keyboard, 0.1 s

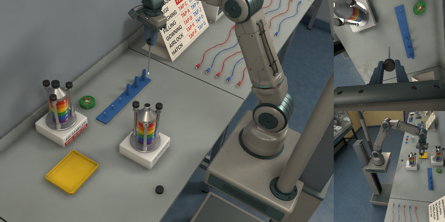R 8 869 1233, 0 100 0, -71 0 70, 25. Base. Camera 1249, 6 71 70, 100 -8 0

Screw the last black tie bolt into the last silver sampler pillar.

> d1 r4 s7 q3 x25
